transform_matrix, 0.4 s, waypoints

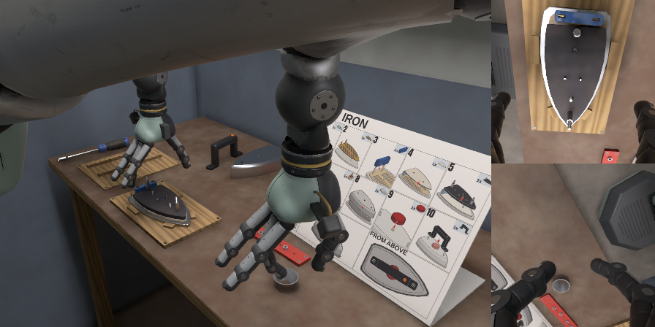R 381 -311 188, 0 0 -100, -90 43 0, 36, tips 0 -28 145, 23 102 130, 0 26 146, -23 102 129. L 451 203 112, 0 0 -100, 100 2 0, 126, tips 0 76 145, 23 -103 129, 0 -74 146, -23 -102 130. Base. Camera 39 -604 550, 58 69 -43, 76 -65 -1
right matrix: -0.426 -0.905 0.002 0.381 -0.905 0.426 0.001 -0.311 -0.001 -0.002 -1.000 0.188; gripper: 0.036; thumb: 0.000 -0.028 0.145; index: 0.023 0.102 0.130; middle: 0.000 0.026 0.146; ring: -0.023 0.102 0.129
left matrix: -0.018 1.000 -0.002 0.451 1.000 0.018 0.003 0.203 0.003 -0.002 -1.000 0.112; gripper: 0.126; thumb: 0.000 0.076 0.145; index: 0.023 -0.103 0.129; middle: 0.000 -0.074 0.146; ring: -0.023 -0.102 0.130
base: 0.000 0.000 0.000

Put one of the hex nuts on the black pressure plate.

right matrix: -0.425 -0.905 0.002 0.380 -0.905 0.425 0.000 -0.311 -0.001 -0.002 -1.000 0.188; index: 0.023 0.102 0.129; ring: -0.023 0.103 0.129
left matrix: -0.018 1.000 -0.002 0.471 1.000 0.018 0.003 0.166 0.003 -0.002 -1.000 0.112; gripper: 0.109; thumb: 0.000 0.062 0.145; index: 0.023 -0.102 0.129; middle: 0.000 -0.061 0.147; ring: -0.023 -0.102 0.129
